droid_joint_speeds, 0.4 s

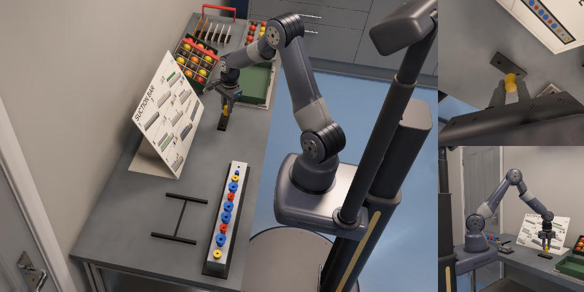R joints 39 45 86 0 48 -94, 428 -295 70, 1 0 -100, 82 -57 1, 24. Torso joints 554. Base. Camera 204 1053 1213, 13 -70 -71, -97 -22 5

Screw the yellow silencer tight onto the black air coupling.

[-0.27, -0.50, 0.64, -0.01, -0.14, -0.95, 0.87, 0.000, 0.000, 0.000, 0.000]
